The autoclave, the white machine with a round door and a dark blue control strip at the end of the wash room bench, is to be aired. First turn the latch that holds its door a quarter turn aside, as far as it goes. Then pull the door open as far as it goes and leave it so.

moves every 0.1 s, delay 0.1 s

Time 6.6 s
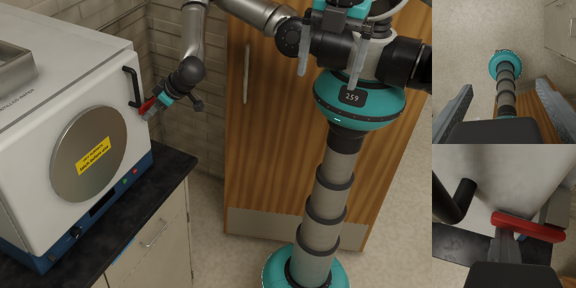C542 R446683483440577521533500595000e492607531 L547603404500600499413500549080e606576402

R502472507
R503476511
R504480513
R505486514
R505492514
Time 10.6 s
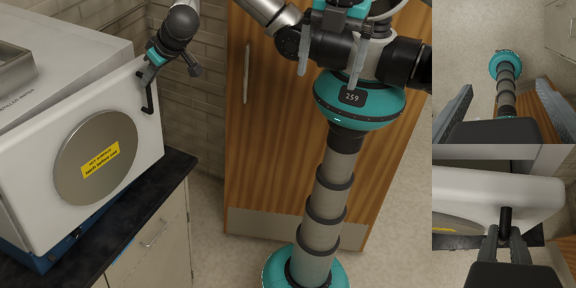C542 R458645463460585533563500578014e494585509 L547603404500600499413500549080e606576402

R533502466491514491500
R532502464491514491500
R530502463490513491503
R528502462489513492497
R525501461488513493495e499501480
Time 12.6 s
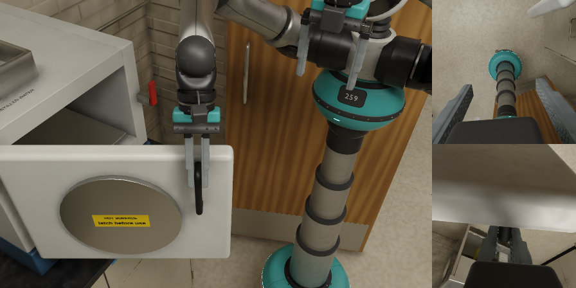C542 R489645377499592461600500498014e495588469 L546603404500600499413500549080e606576402

R501500472491507500500e498510490
R501500479493505500500e497510492
R503501486495503500500e498507495
Re499503498
R505501498
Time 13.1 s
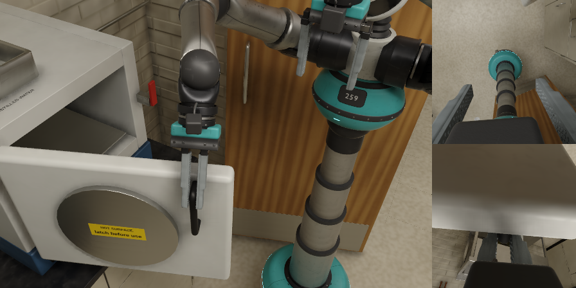C542 R487645366493587450599500487014e494592464 L546603404500600499413500549080e606576402

hold
hold
R503500499500500500514
R501498501
R500489505
R497478511
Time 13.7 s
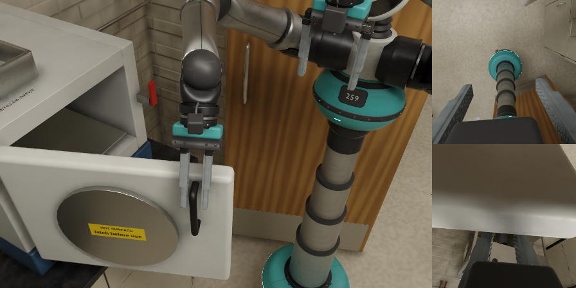C542 R487645367494587450599500487028e494593464 L547603404499600499413500549080e606576402

R496470517
R495468522
R492470529499500501500
R487475535498500501500e490499535
R480485538497500500500
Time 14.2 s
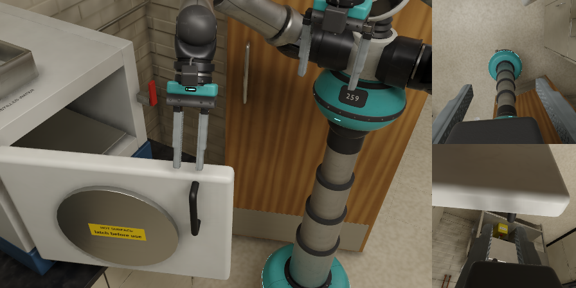C542 R485629378493586449599500487028e493587474 L547603404499600500413500549080e606576402

R475497537497500500500
R473510530497500500500
R474518523497500500500
R477524514498500501500
R480526506498500501500
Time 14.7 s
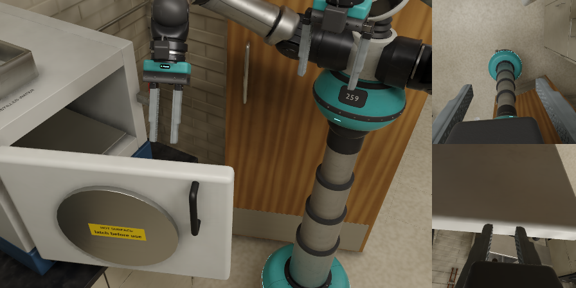C542 R471632395493582444599500487028e486594493 L547603404499600499413500549080e606576402

R485523496497500500500
R488517487497500500500
R490509481496501501500
R490503477495503501500
R487501474495506501500e500502482
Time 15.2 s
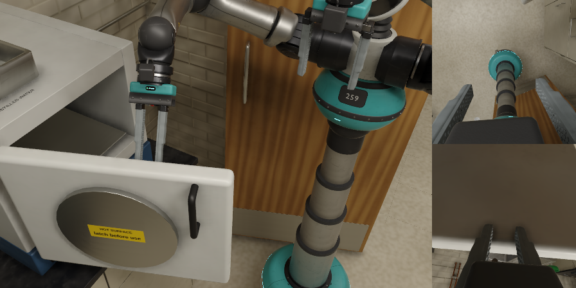C542 R464641390491579439599500486028e484599493 L547603404499600499413500549080e606576402

R486500472494507501500
R484500472493507501500
R482500474493507502500
R481500475493507502500
R480500476493507502500
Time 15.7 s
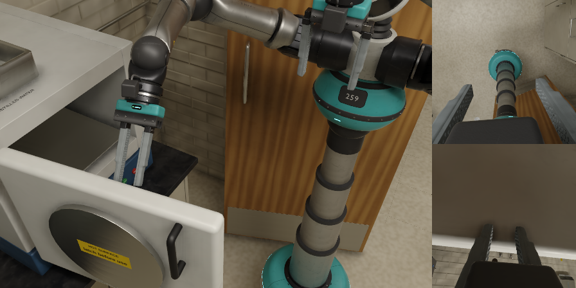C542 R456641375482571432596500474028e485600482 L547603404500600499413500549080e606576402

R478500477493507502500
R478500478493507503500
R476500480493508503500
R477500482493507503500
R480500486493506503500
